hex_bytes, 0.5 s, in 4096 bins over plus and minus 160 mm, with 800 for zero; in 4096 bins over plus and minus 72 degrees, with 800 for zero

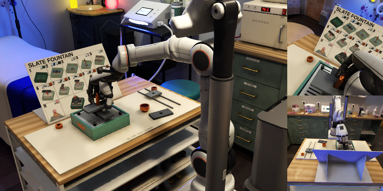R -231 643 1234, -17 97 -15, -66 0 75, 37, tips 19 26 166, 21 108 168, 9 62 103, -14 57 88, -31 56 80. Base. Camera 740, -2 43 90, 100 5 0

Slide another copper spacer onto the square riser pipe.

8EB87C62D8088027DEB7B8197E680D8008008008007FE80C8037FE8228017FA82F800800800
